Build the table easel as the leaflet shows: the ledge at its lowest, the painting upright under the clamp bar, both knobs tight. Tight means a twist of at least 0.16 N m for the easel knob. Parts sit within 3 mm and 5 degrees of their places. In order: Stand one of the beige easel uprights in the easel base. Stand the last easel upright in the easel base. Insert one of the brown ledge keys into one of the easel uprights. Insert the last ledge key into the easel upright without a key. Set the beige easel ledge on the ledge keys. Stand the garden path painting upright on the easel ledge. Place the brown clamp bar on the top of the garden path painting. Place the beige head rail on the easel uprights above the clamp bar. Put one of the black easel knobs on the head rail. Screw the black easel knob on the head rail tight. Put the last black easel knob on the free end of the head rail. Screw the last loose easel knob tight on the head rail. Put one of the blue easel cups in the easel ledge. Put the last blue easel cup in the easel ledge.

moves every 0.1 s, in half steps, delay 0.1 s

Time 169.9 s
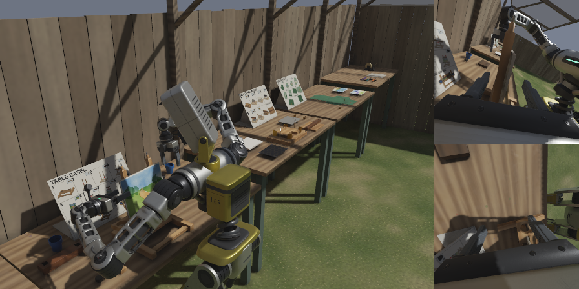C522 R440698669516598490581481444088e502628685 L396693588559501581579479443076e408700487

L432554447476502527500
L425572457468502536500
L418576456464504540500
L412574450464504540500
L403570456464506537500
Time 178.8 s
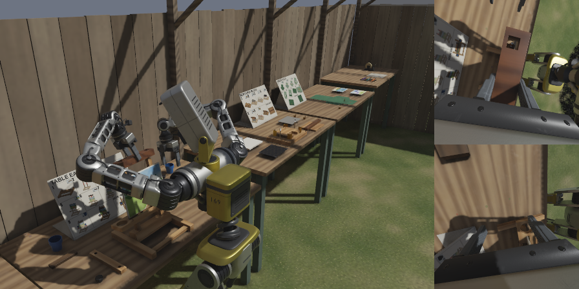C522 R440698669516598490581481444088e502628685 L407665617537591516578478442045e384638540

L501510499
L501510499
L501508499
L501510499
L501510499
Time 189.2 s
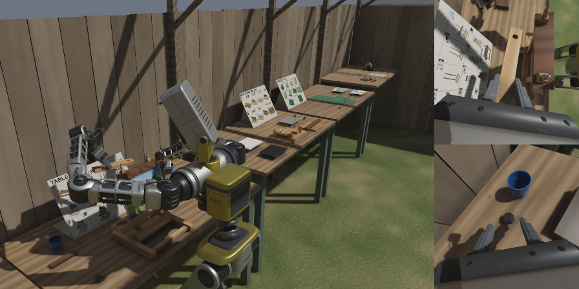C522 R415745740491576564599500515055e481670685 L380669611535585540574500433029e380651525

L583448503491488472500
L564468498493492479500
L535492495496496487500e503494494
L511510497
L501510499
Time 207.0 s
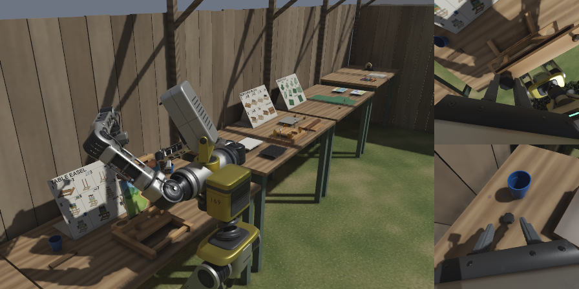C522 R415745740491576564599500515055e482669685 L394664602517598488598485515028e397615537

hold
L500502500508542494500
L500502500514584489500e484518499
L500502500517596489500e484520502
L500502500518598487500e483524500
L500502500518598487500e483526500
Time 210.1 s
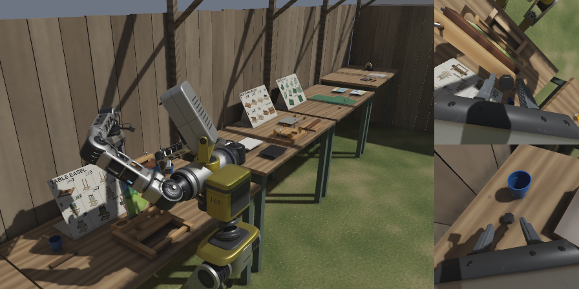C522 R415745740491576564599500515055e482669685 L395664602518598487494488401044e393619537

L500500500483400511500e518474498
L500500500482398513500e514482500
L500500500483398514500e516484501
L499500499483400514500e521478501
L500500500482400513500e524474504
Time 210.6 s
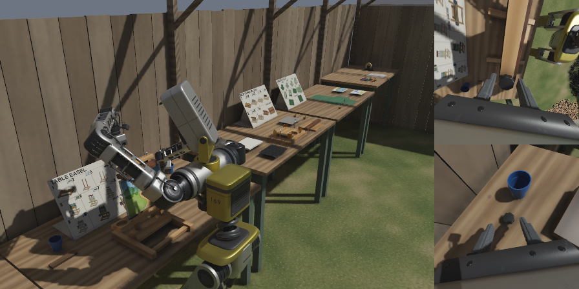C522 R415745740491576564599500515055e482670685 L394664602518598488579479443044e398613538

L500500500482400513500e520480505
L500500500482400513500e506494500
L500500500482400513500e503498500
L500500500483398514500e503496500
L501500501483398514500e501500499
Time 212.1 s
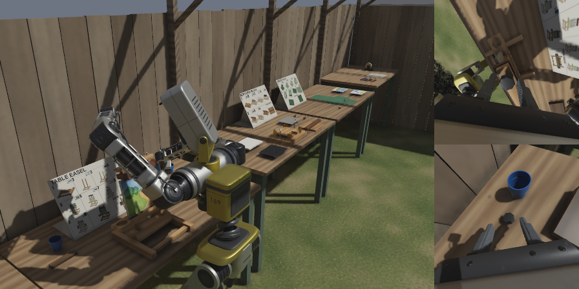C522 R415745740491576564599500515055e482669685 L395664601517598487476516596044e403608538

L500500500500500500460
L500500500500500500460
L500500500500500500490
L500500500503524497490
L500500500511566491490
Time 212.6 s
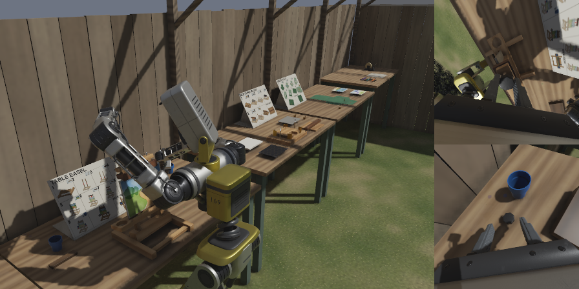C522 R415745740491576564599500515055e482669685 L395664601517598487479516596028e403608538

L500500500517592489500
L500500500518600487500
L500500500518600487500e479524496
L500500500518600487500e483522497
L501500499518600487500e482524499
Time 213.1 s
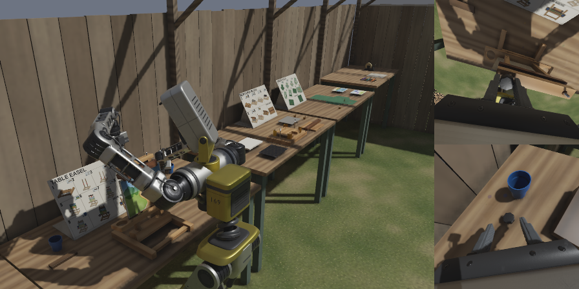C522 R415745740491576564599500515055e482669685 L394664601517598488562499578028e397615537

L500500500518602487500e480526500
L500500500518602487500e482526502
L500500500518600487500e483524503
L500500500517600489500e486524503
L500500500517602489500e486524503
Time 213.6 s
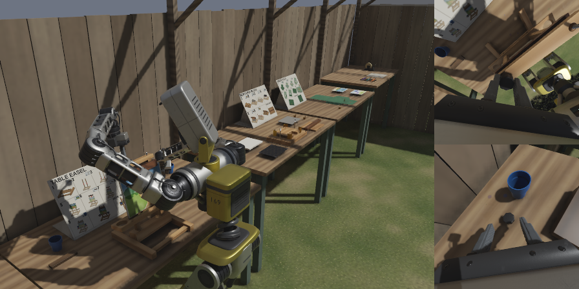C522 R415745740491576564599500515055e482669685 L394664602518598488598481491028e392622537

L499500499518602487500e487520502
L499500499518600487500e496506499
L501500499517600489500e500498500
L501500501517602489500e501498501
L501500501518602487500e501500501
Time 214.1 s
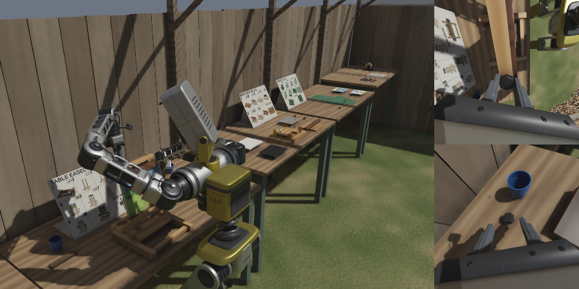C522 R415745740491576564599500515055e482669685 L395664602518598488544481412028e389625538

L500500500518600487500e500502500
L500500500518600487500e497502500
L500500500518602487500e499502501
L500500500518602487500e503498500
L500500500518602487500e500502500
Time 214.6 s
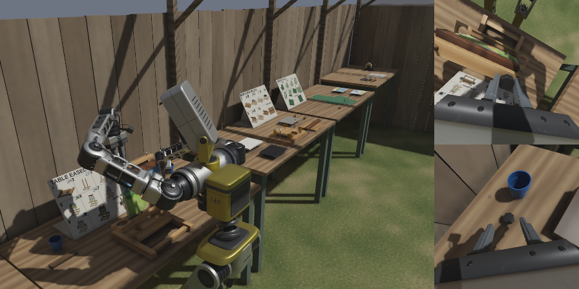C522 R415745740491576564599500515055e482669685 L395664602518598487450498413028e389626538

L500500500518602487500e493512501
L499500499518600487500e489520503
L499500499513578490500e492518503
L500500500507536496500
hold
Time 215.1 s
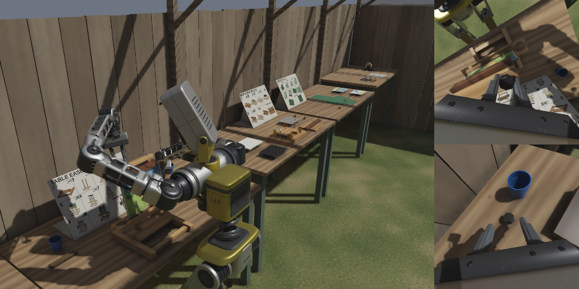C522 R415745740491576564599500515055e482669685 L395664601518598487403515479028e387629539

L501500499500502500500
hold
L500500500
hold
L500500500494476503516
L500500500489434509500
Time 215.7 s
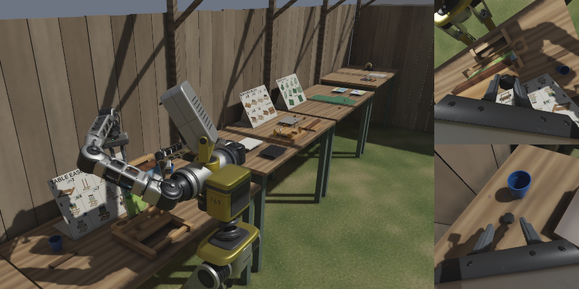C522 R415745740491576564599500515055e482669685 L395664601518598487403515481028e387629539

L500500500483408511500e511476494
L500500497482400513500e514472494
L500500500482400513500e514476494
L501500501482400513500e514478497
L500500500482398513500e514476497
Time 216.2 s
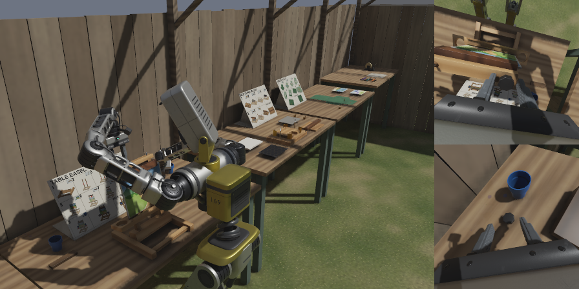C522 R415745740491576564599500515055e482670685 L395664602518598487447498415044e390624537

L500500500483398514500e516474496
L500500500483400514500e518474498
L500500500482400513500e520476500
L499500501483398511500e518476501
L500498500483398511500e521474501
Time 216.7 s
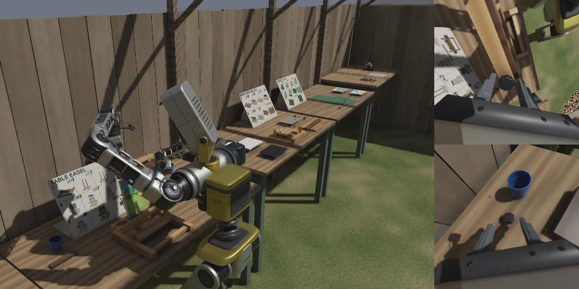C522 R415745740491576564599500515055e482670685 L395664602517598487541481411044e395617537

L500498500482400513500e523474503
L500500500482400513500e523474505
L500500500483400514500
L500500500483400514500e514488503
L501500501482400513500e501500501
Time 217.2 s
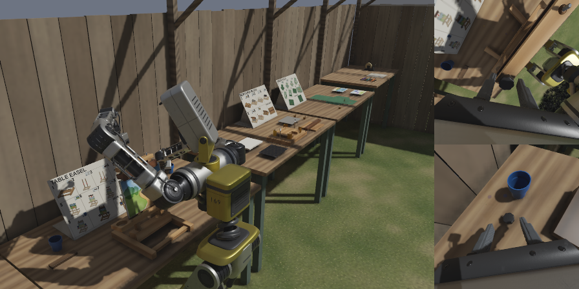C522 R415745740491576564599500515055e482669685 L394664602517598488598481488044e401610538

L499500501482398513500e503498503
L499500501482398513500e503496503
L500500500482400513500e499500501
L500500500482400513500e497502500
L500500500482400513500e500500500
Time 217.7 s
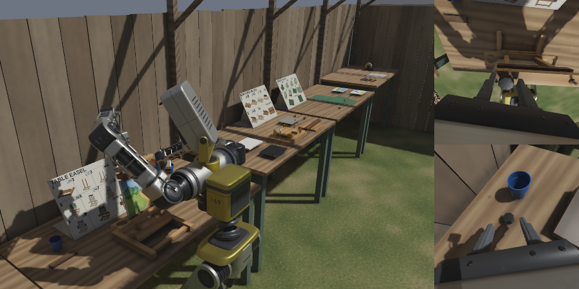C522 R415745740491576564599500515055e482669685 L394664601517598488565498576044e402609538

L503500500482398513500e500500500
L501500499482398513500e499502499
L499500499487422510500e499502499
L499500501493464504500
L500500500499492501500
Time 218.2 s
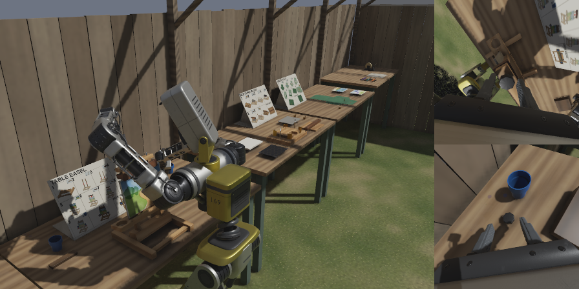C522 R415745740491576564599500515055e482670685 L395664601517598488480516597044e402609538

hold
hold
L500500500500500500460
L501500501500500500460
L500500500500500500466
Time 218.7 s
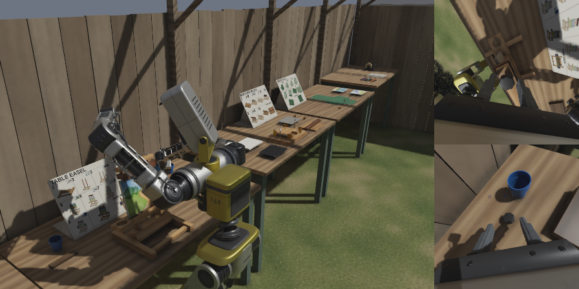C522 R415745740491576564599500515055e482669685 L395664601517598488476516596034e402609538

L500500500
L500500500504524496500
L500500500511566491500
L500500500517592489500
L500500500518600487500
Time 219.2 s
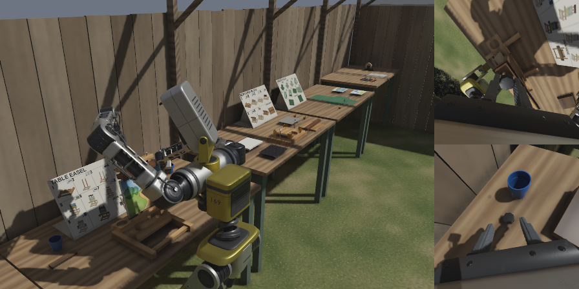C522 R415745740491576564599500515055e482669685 L395664601517598487500513599028e400611538

L500502500518600487500
L499502499518600487500e482522499
L499502499518602487500e486520500
L500502500517602489500e483524500
L500502500517600489500e482526502
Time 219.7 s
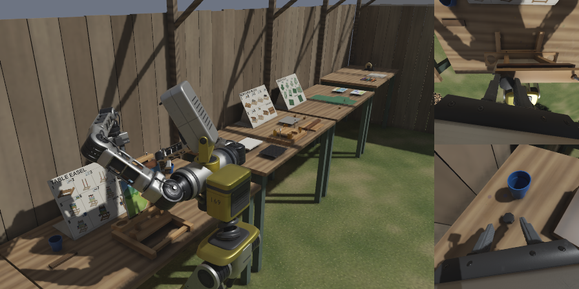C522 R415745740490576564599500515055e482670685 L394664601517598488582492556028e394618537

L500500500518600487500e484524502
L500500500518602487500e486524503
L500500500517602489500e486522503
L500500500517600489500e493510501
L500500500518600487500e497504500
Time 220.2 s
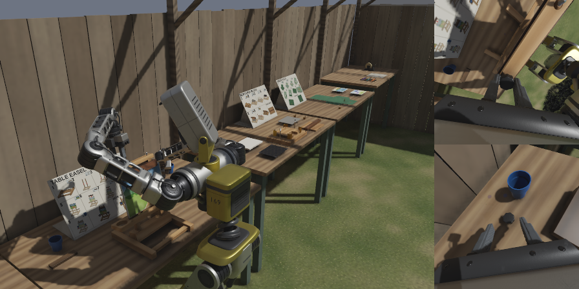C522 R415745740491576564599500515055e482669685 L394664602518598488590479462028e389625538

L500502500518602487500e501500499
L500502500518602487500e501502499
L501502499518600487500e501498499
L500502500518600487500e499502499
L500502500518602487500e500500500
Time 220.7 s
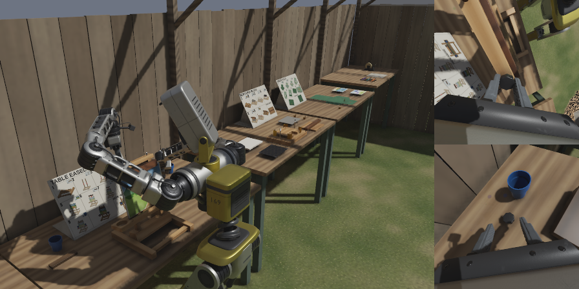C522 R415745740491576564599500515055e482669685 L395664602518598488517485403028e389626538

L500502500518602487500e499504501
L501502501518602487500e500502500
L500502500518600487500e496506501
L500502500518600487500e492516503
L500502500518602487500e489522503
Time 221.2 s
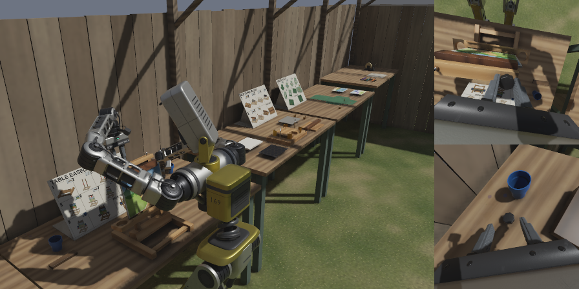C522 R415745740491576564599500515055e482669685 L395664602518598487427504431028e389626538

L500502500514578491500
L501502499507536496500
hold
L500502500
hold
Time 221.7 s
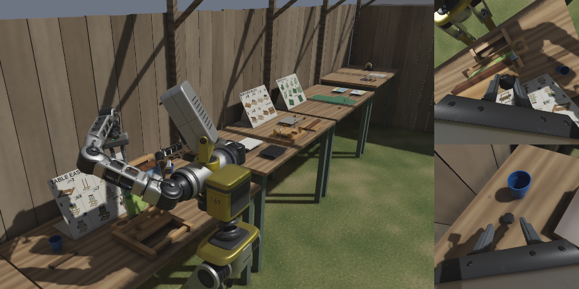C522 R415745740491576564599500515055e482669685 L395664601517598487403515480028e387630539

L500502500494476503516
L500502500489436509500
L500502500483408511500e511478494
L500498500482400513500e514472494
L500498500482398513500e514474494
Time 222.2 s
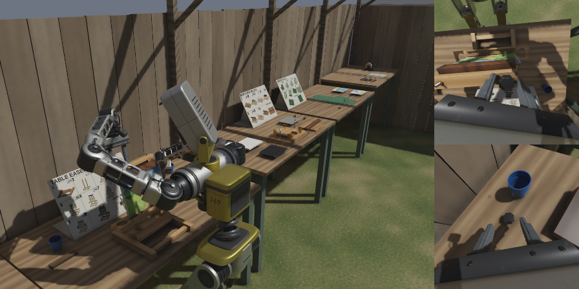C522 R415745739491576564599500515055e482670685 L395665602518598487425505434044e388628538

L500500500482398513500e514476494
L500500500482400513500e514476497
L500498500483400514500e516476496
L500498500483398514500e517476497
L501500501482398513500e518476498
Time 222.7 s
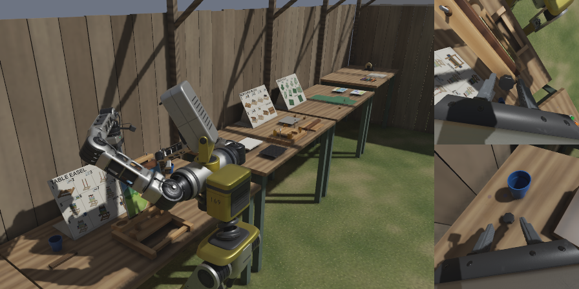C522 R415745740491576564599500515055e482669685 L395665602518598487513485402044e392620537

L500500500482400513500e518474501
L500500500482400513500e520474500
L500500500483400514500e521474501
L500500500483400514500e523474503
L500500500483398511500e524474504
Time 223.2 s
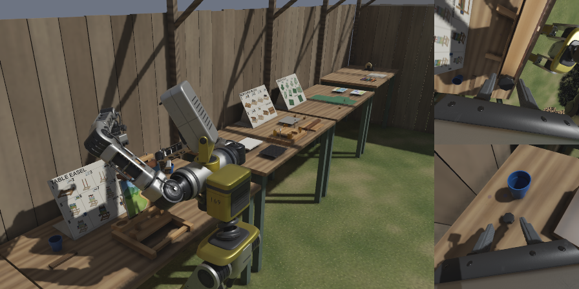C522 R415745740491576564599500515055e482669685 L394665602517598488589479460044e398613538

L500500500483398511500e518480504
L499500501482400513500e510490501
L500500500482400513500e501500501
L500500500482400513500e499504499
L500500500482400513500e499502499
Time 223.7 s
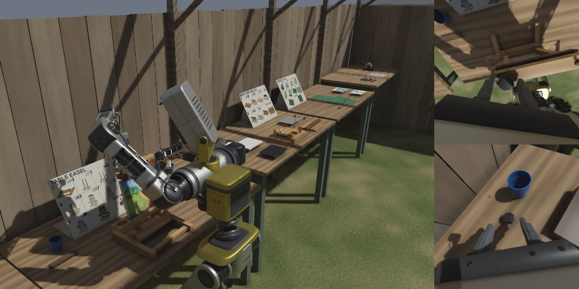C522 R415745740491576564599500515055e482670685 L394665602518598488584492554044e402609538

L500500500482400513500e500498500
L500500500482398513500e500498500
L499500499482398513500e501498499
L500500497482400513500e503498500
L501500499486422511500e500500500
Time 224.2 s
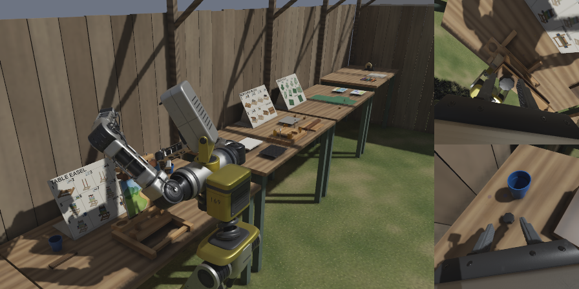C522 R415745740491576564599500515055e482669685 L394665601517598488502512599044e402609538

L501500501493464504500
hold
L500500500500500500500
hold
hold
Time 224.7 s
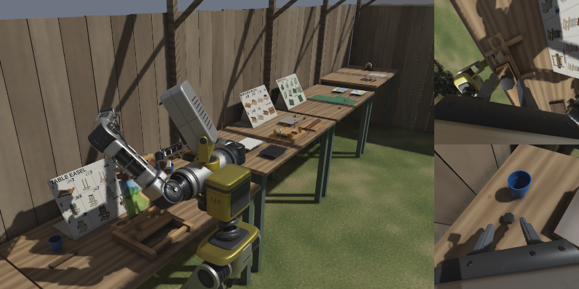C522 R415745740491576564599500515055e482669685 L395665601517598487476516596044e402609538

L500500500500500500460
L500500500500500500460
L500500500500500500469
hold
L500500500503524497500
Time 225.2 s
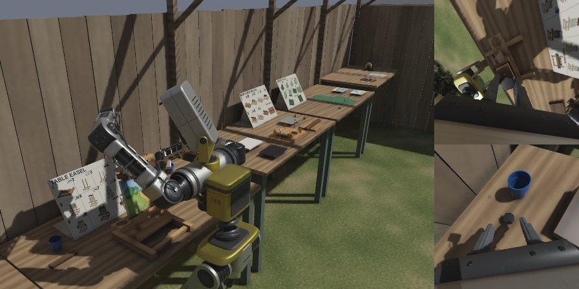C522 R415745740491576564599500515055e482669685 L395664601517598488476516596028e402609538

L500500500511564491500
L499502499517592489500
L499502499518600487500
L500500500518600487500e479524499
L500500500518600487500e483522500
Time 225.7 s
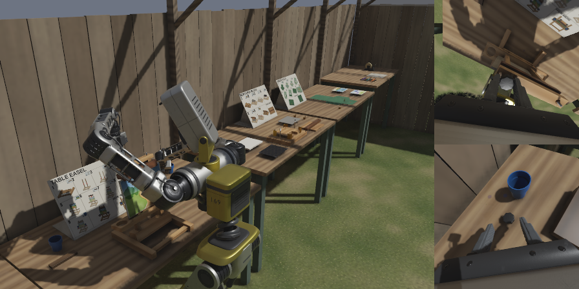C522 R415745740491576564599500515055e482669685 L394665601517598488546503589028e397615537

L500500500518602487500e483524500
L500500500518602487500
L500500500518600487500
L500500500517600489500
L500500500518602487500e486522503
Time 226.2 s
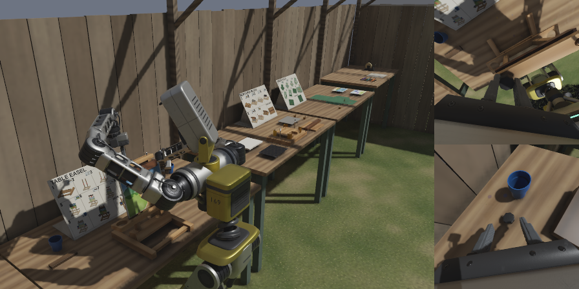C522 R415745740491576564599500515055e482669685 L394665602517598488598484511028e392622537

L500502500518602487500e489520503
L500502500518600487500e492514503
L500502500518600487500e496506501
L500502500518602487500e503496500
L500502500518602487500
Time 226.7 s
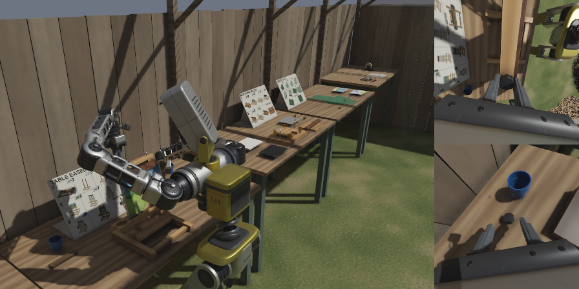C522 R415745740491576564599500515055e482669685 L395665602518598488561479423028e389626538

L500502500517600489500e500500500
L500502500518600487500e500498500
L500502500518602487500e501498499
L500502500518602487500e500502500
L500502500518602487500e501498499
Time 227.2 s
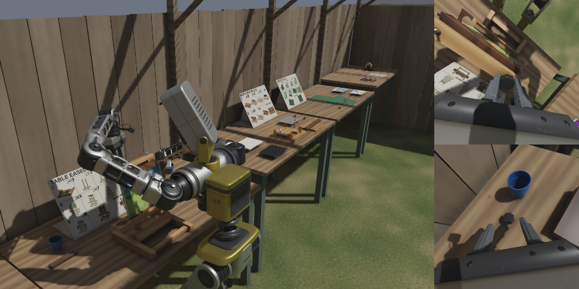C522 R415745740490576564599500515055e482669685 L395665602518598487468494406028e389626538

L500502500518602487500e497504500
L500502500518600487500e492516503
L500502500518600487500e490522504
L500502500514578491500
L500502500507536496500
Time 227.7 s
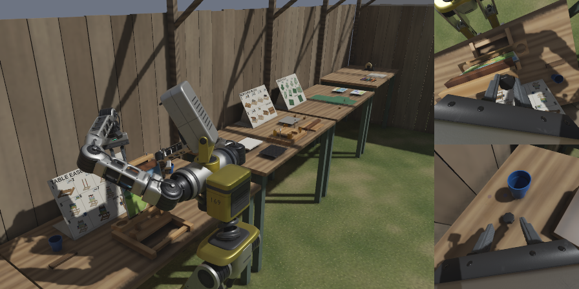C522 R415745740491576564599500515055e482670685 L395665601518598487405513472028e388629538

hold
hold
L500502500492458506516
L500502500483414511500
L501500501482398513500e511474494
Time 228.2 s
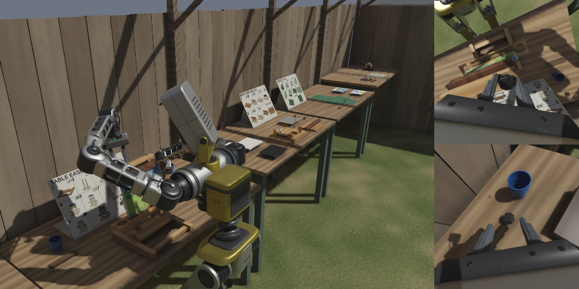C522 R415745740491576564599500515055e482670685 L395665602518598487410511459045e387629539

L503498500483398514500e513470493
L501500499483400514500e514474494
L500500500483400511500e516476496
L499498501483398511500e516476498
L499498499482398513500e516476498
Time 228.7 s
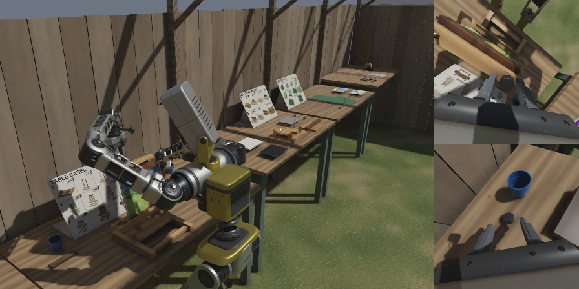C522 R415745740491576564599500515055e482670685 L395665602518598487484490402044e391622537

L500500500482400513500e516476498
L500500500482400513500e517474500
L500500500482400513500e520474500
L500502500483400514500e523476500
L500500500483398514500e524474501
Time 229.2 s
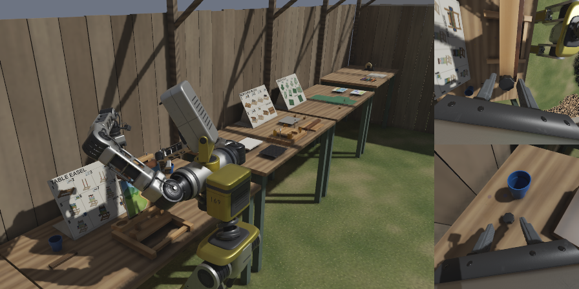C522 R415745740491576564599500515055e481669685 L395665602518598488573478435044e396615537

L500500500482398513500e523474503
L500500500482400513500
L500500500482400513500e511488503
L500500500482400513500e503496500
L499500501482400513500e503498500
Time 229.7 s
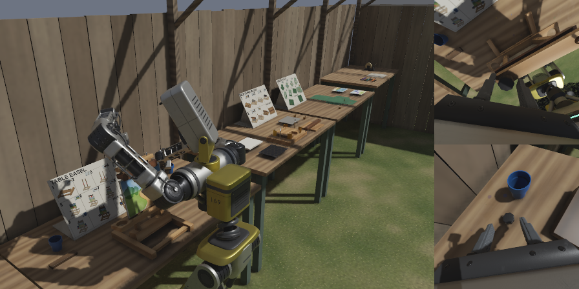C522 R415745740491576564599500515055e482669685 L394665602517598488595487527044e401610538

L499500501483400514500e503500500
L500500500483398514500e499502499
L499498499482398513500e496502499
L499500499482400513500e501498501
L500500500482400513500e503498500
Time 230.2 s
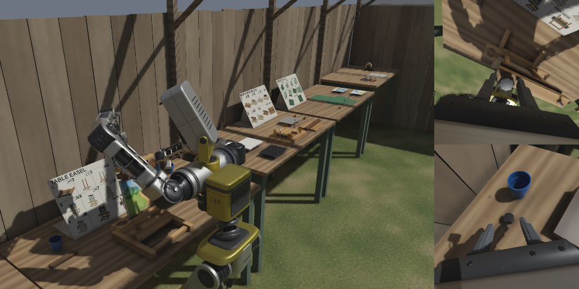C522 R415745740491576564599500515055e482669685 L394665601517598488531507595044e401610538

L501500501483406511500e501500501
L500500500490442507500
L500500500497480503500
hold
hold
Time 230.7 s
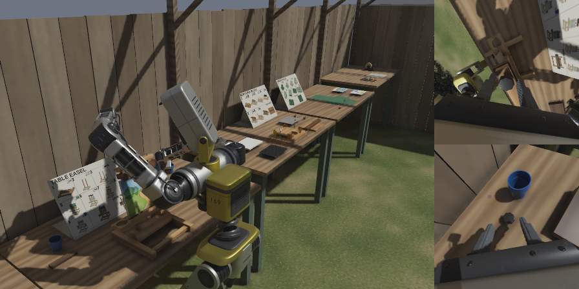C522 R415745740491576564599500515055e482669685 L395665601517598488476516596044e402609538

L500500500500502500460
L500500500500500500460
L500500500500500500463
hold
L500500500501508499500
L501500499507544493500
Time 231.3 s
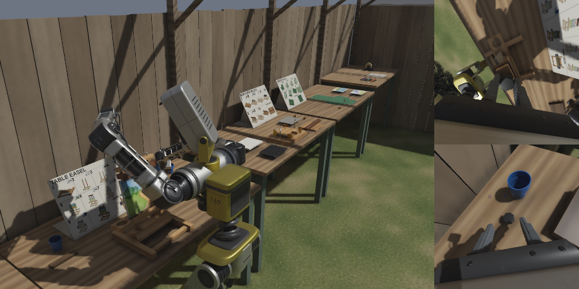C522 R415745740491576564599500515055e482669685 L395665601517598487476516596028e402609538

L501500499514582489500
L501500499517598489500
L501500499518600487500
L500500500517600486500
L500500500515600487500e482522502
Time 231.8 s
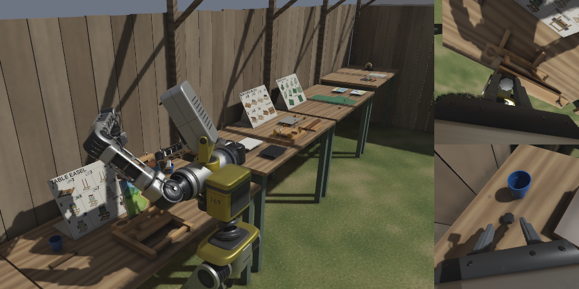C522 R415745740491576564599500515055e482669685 L395665601517598488546503589028e396615537

L500500500518600487500e486520500
L500500497518602487500e484524499
L499500499517602489500e483526503
L500500500517600489500e484524504
L500500500518600487500e487522504
